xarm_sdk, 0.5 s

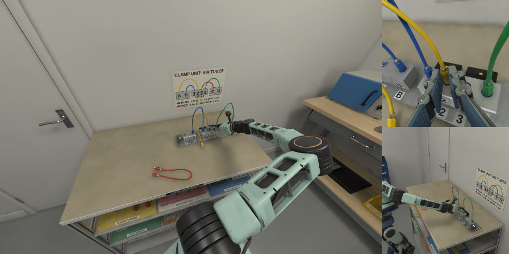R 473 -499 953, 86 11 -50, 15 -99 4, 12. Base. Head -40 39. Camera -15 80 1553, 60 -50 -62, -64 -77 0
arm.set_servo_cartesian([473.1, -498.7, 952.7, 175.2, -60.1, 12.8])
arm.set_gripper_position(76)
base.move(0.0, 0.0, 0.0)
head.move(-40.0, 38.7)

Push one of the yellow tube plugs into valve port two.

arm.set_servo_cartesian([472.9, -498.8, 935.1, 175.5, -59.8, 12.6])
arm.set_gripper_position(2)
base.move(-0.1, 0.2, 0.0)
